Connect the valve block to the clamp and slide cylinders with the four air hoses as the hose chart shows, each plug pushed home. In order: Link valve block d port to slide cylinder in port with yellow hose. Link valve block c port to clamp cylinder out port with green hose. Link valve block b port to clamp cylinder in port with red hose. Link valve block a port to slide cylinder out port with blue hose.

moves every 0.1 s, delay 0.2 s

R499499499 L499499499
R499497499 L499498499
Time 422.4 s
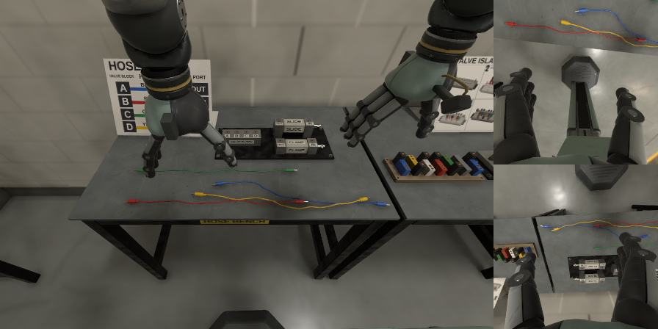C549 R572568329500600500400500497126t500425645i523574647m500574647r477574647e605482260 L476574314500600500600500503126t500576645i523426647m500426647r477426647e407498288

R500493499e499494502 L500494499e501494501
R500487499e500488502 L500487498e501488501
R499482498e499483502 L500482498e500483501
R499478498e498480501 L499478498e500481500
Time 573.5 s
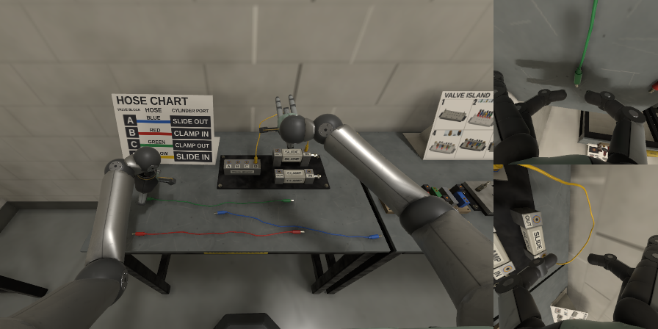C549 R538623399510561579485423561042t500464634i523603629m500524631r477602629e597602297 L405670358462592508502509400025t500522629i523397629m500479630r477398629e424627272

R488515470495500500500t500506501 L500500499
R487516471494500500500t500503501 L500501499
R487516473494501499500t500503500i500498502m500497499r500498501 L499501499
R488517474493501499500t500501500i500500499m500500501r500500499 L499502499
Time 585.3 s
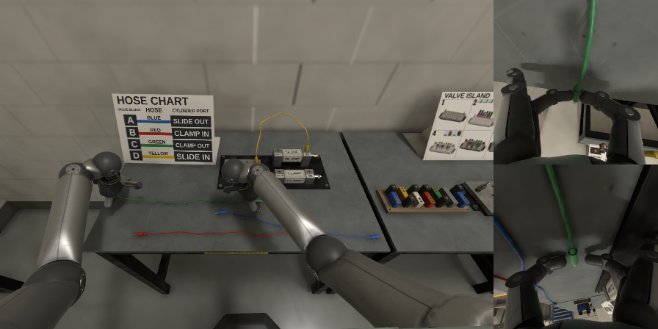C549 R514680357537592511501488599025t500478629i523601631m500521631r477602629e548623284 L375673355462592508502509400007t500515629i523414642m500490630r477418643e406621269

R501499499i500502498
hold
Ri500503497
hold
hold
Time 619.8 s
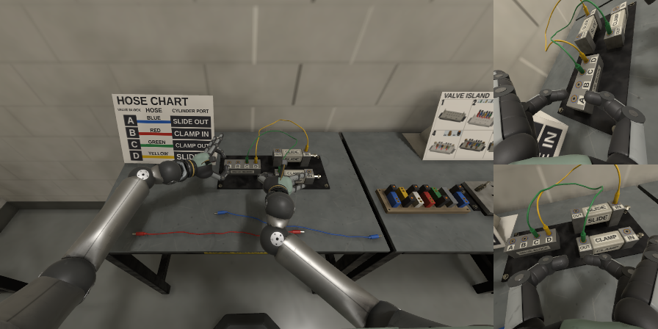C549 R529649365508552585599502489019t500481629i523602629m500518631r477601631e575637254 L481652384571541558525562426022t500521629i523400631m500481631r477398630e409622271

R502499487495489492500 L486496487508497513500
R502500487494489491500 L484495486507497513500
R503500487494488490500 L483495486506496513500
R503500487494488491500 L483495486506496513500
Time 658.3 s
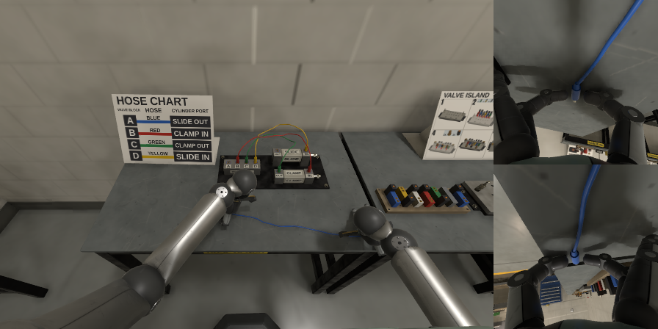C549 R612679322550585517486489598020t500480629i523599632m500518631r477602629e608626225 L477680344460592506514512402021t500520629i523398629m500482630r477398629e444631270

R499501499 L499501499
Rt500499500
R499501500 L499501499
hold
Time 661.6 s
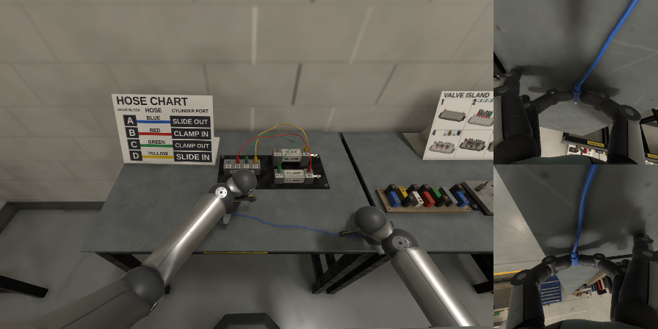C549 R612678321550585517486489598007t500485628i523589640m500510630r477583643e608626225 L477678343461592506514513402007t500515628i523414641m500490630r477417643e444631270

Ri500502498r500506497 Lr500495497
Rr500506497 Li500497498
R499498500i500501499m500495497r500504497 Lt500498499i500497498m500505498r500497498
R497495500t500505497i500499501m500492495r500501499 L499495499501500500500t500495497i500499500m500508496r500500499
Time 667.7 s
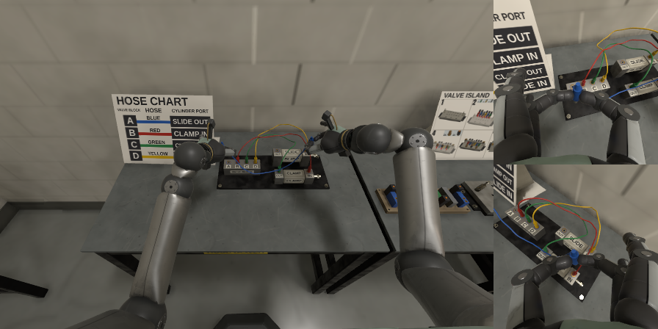C549 R558625386462564567576480562006t500486629i523578645m500510631r477578645e595620278 L479629380521561577596501473006t500514629i523420644m500490631r477422645e448636258

R489498516492505513500e502485517 L500498512500497494500
R490498514493505511500e501487515 L500498510500497495500
R495498508496503506500 L500499505
hold
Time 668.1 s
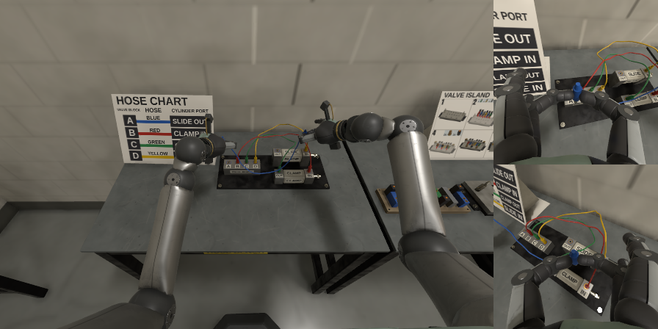C549 R553625393453564562582504557006t500486629i523578645m500510631r477578645e597614285 L480628386523559578597491478006t500514629i523420644m500490631r477422645e452634261

hold
hold
hold
hold
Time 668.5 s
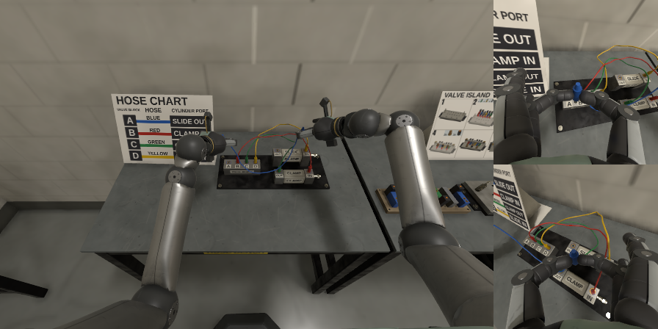C549 R552624396452563560583511555006t500486629i523578645m500510631r477578645e597612287 L480628388523558578597489479006t500514629i523420644m500490631r477422645e453634262

hold
hold
L499499498500500499500
R499498498 L499498498
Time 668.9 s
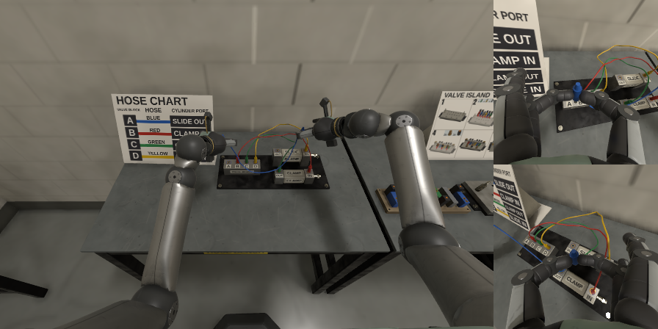C549 R552624396452563560583511555006t500486629i523578645m500510631r477578645e597612287 L480628388523558578597489479006t500514629i523420644m500490631r477422645e453634262

R499494498 L499494499
R500490498501499500500 L499490499
R501486499e508491504 L498487499501500500500
R502484499501499500500e514486504 L497485499501500501500
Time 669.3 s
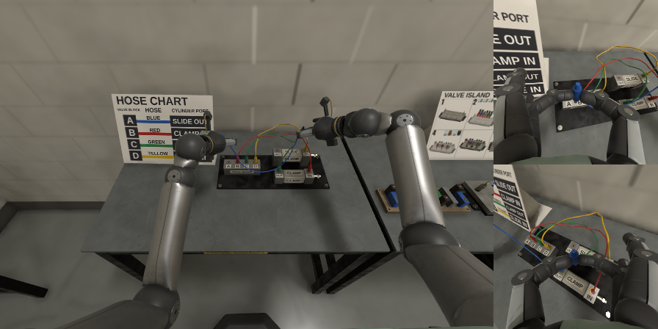C549 R552624395452563560583511555006t500486629i523578645m500510631r477578645e597612287 L480627388524558578597488479006t500514629i523420644m500490631r477422645e454633262

R502481499502499500500e516484504 L497482499
R501479499502498500500e514484505 L497481499501500500500
R501478499502498500500 L497480500502501500500
R501478499502498500500e510485506 L497481501
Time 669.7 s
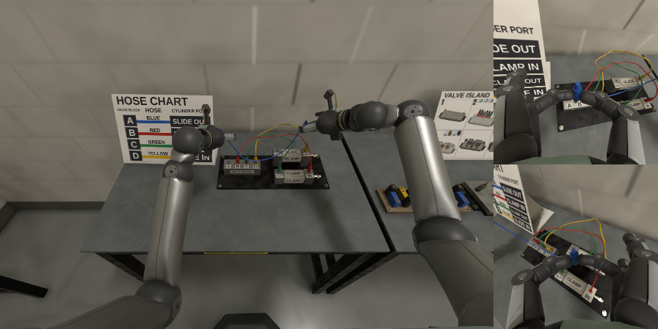C549 R553616396451562561582509557006t500486629i523578645m500510631r477578645e602607288 L479620388523558578597489479006t500514629i523420644m500490631r477422645e454632264

R501480499501498500500e513483504 L497481502501500500500
R503480499502498500500 L497479502
R502480501502498500500e508485505 L497480502502500501500
R501481504502498500500e509482506 L498481504
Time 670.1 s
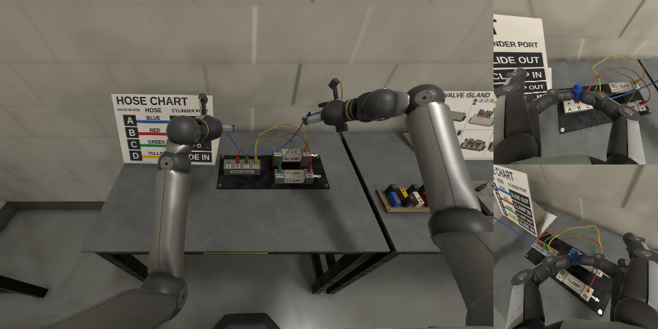C549 R555607396449560561580508559006t500486629i523578645m500510631r477578645e608600290 L478612389523556579597490478006t500514629i523420644m500490631r477422645e457630268

R502481507502498500500 L498481506
R503483510502498500500 L499482508502500500500
R503486512502498500500 L498485510
R502488514503498500500 L497485512502501501500t500492495m500511494
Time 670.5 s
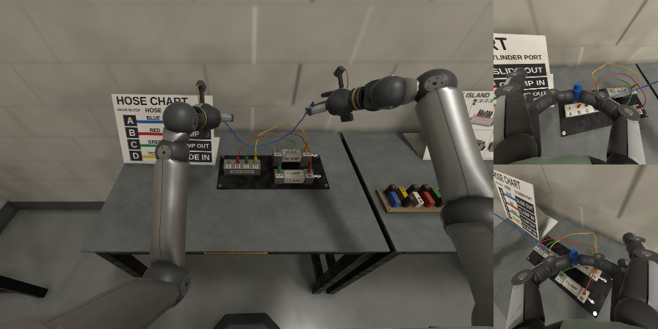C549 R556599399447558561578506562006t500486629i523578645m500510631r477578645e611594293 L478603391523555580597491478006t500514629i523420644m500490631r477422645e458627273

R500492516503498500500 L497488514
R498495517502498500500 L498492515502500500500
R496498517502498500500 L497496516502500500500
R495499518502499500500 L497499517502500501500
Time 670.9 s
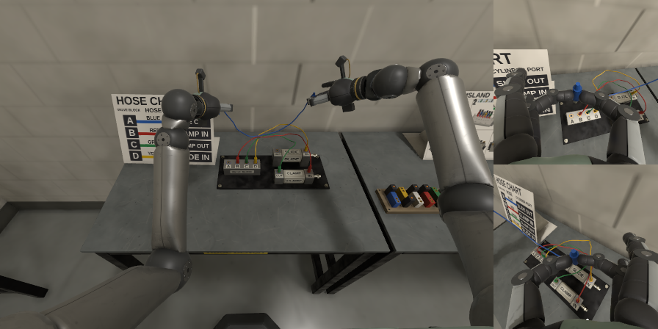C549 R557596406445556562576504565006t500486629i523578645m500510631r477578645e609589297 L477598398523553582597493477006t500514629i523420644m500490631r477422645e459624279

R494500518502499500500 L499500517e491492513
R493500517502499500500 L499501517501500500500
R492502516502499499500 L499501518502500500500
R492503515503499499500 L499501517
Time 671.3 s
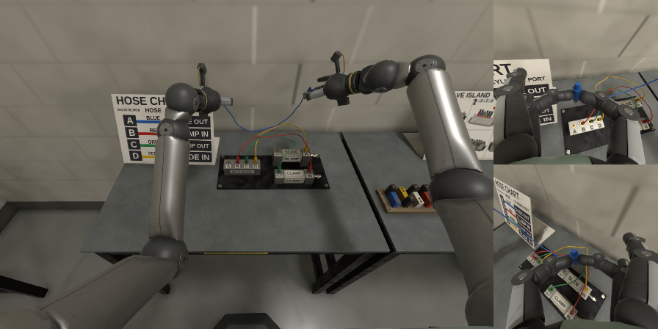C549 R555596414443554561574503567006t500486629i523578645m500510631r477578645e605585302 L477598406523552583597494477006t500514629i523420644m500490631r477422645e456620283

R491505514503498500500 L499503517502501501500
R491506511 L499503515
R493503506 L499502508501500500500
R497499501501500500500
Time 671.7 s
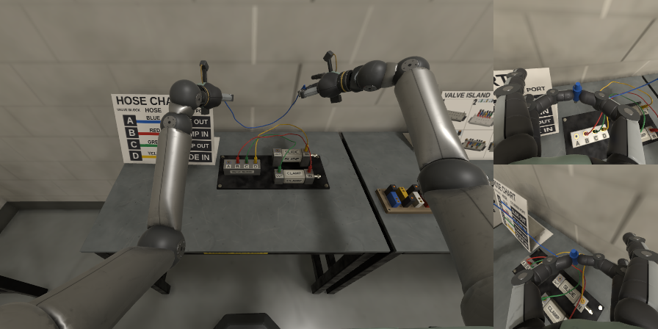C549 R552598421442553562573500569006t500486629i523578645m500510631r477578645e600582306 L477600414523550584597496476006t500514629i523420644m500490631r477422645e455617288

hold
L500498498
hold
hold
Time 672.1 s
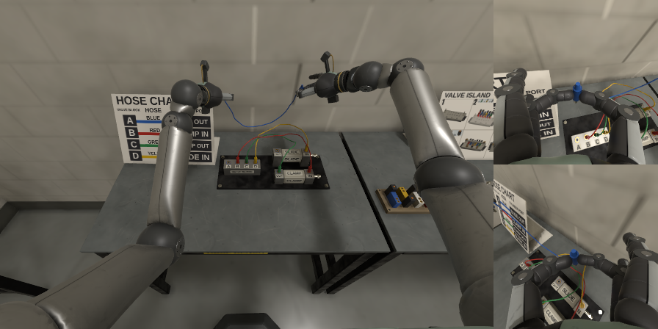C549 R551599423441552562573500569006t500486629i523578645m500510631r477578645e598582307 L477600415523549584597496476006t500514629i523420644m500490631r477422645e454616289

R496502499 L499503500
R494505499500499500500 L500508500501500500500
R493508499 L500512500501501500500
R492510500500499500500 L500514501501501500500e495503498
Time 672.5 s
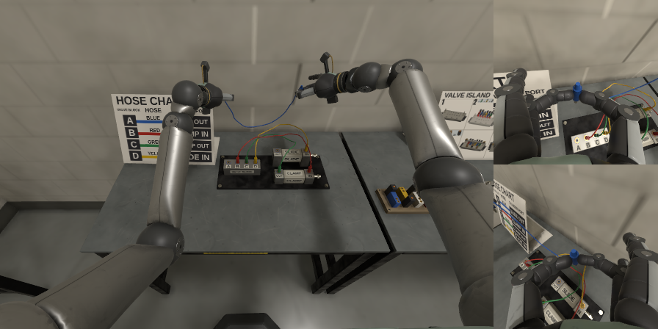C549 R550600423441552562572500569006t500486629i523578645m500510631r477578645e598582307 L478601416523549584597496476006t500514629i523420644m500490631r477422645e454616289

R491513500500498500500 L500516500502501500500
R491513501501498500500 L500518500
R491513500501498499500 L502518500501501500500
R492514499 L502517499502501500500
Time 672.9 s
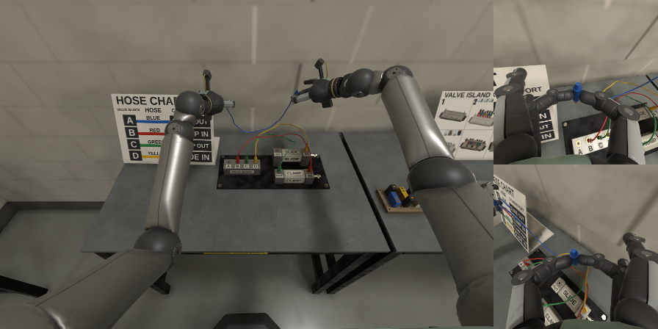C549 R547605424440552560571500571006t500486629i523578645m500510631r477578645e596583307 L478608417524548585597497475006t500514629i523420644m500490631r477422645e453618287

R491514499500498500500 L501518499502501500500
R491514499 L500518499502501500500
R492513499501498500500 L499518498
R492515498501498500500 L499518496501501500500
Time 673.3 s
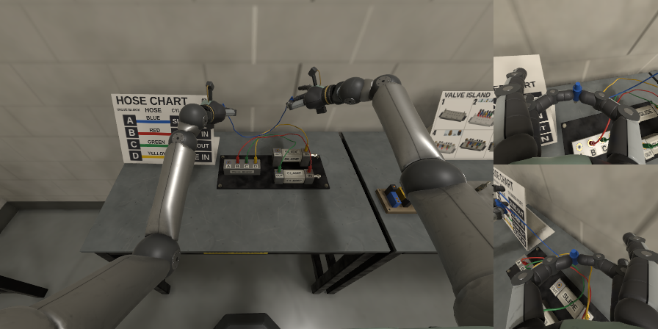C549 R543611424438552559569499573006t500486629i523578645m500510631r477578645e593585308 L479616417525546585596498473006t500514629i523420644m500490631r477422645e452621284

R492515497500498500500 L499517494502501500500
R492514496500498500500 L499516492502501500500
R492513496500498500500 L499515490e495506491
R492513495500498500500 L500514488501501499500
